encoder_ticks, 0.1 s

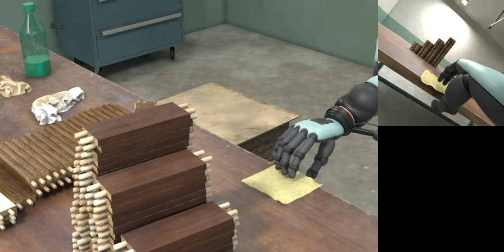R joints -16 -15 58 32 27 23, 349 -38 2, 61 -14 -78, 76 -17 63, 46, tips 14 16 124, 23 78 125, 5 78 126, -14 78 122, -35 78 109. Torso joints 472. Base. Camera 1311 494 638, -69 -58 -43, -63 78 -4
1864,1878,2711,2410,2353,2314,46,14,16,124,23,78,125,5,78,126,-14,78,122,-35,78,109,472,0,0,2048

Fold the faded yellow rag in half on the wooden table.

1868,1881,2710,2407,2355,2311,46,14,16,124,23,76,125,5,77,126,-14,77,122,-35,78,109,472,0,0,2048
